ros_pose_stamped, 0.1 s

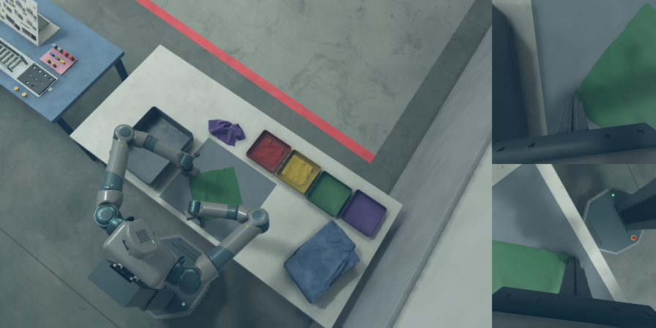R 373 -28 813, 2 -1 -100, -78 63 -2, 2. L 538 172 814, 0 -3 -100, 9 -100 3, 1. Base. Camera 105 -418 2976, 30 16 -94, 58 -81 5
right_pose: {position: {x: 0.3732, y: -0.0276, z: 0.8131}, orientation: {x: -0.430, y: 0.903, z: -0.011, w: 0.006}}
right_gripper: {position: 0.0018}
left_pose: {position: {x: 0.5379, y: 0.1717, z: 0.8136}, orientation: {x: 0.999, y: 0.045, z: -0.001, w: 0.013}}
left_gripper: {position: 0.0013}
base: {forward: 0.0000, left: 0.0000, turn_left: 0.000}

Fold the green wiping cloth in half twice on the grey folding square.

right_pose: {position: {x: 0.3763, y: -0.0305, z: 0.8114}, orientation: {x: -0.430, y: 0.903, z: -0.012, w: 0.005}}
right_gripper: {position: 0.0011}
left_pose: {position: {x: 0.5381, y: 0.1717, z: 0.8134}, orientation: {x: 0.999, y: 0.045, z: -0.001, w: 0.013}}
left_gripper: {position: 0.0000}
base: {forward: 0.0000, left: -0.0001, turn_left: 0.000}
